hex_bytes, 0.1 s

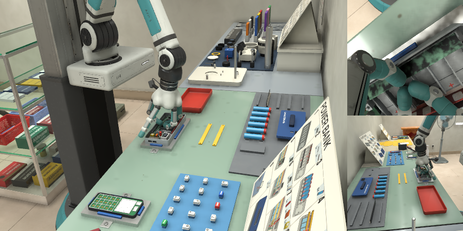R -75 560 1077, -19 98 6, 93 20 -32, 8, tips 0 -12 132, 113 -37 129, 7 9 132, -7 9 132, -112 -37 130. Base. Camera 1343, -3 44 90, 100 7 0

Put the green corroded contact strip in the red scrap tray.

7FF7ED801800800800EF3800800800800800800800800800800800800800800800800800800
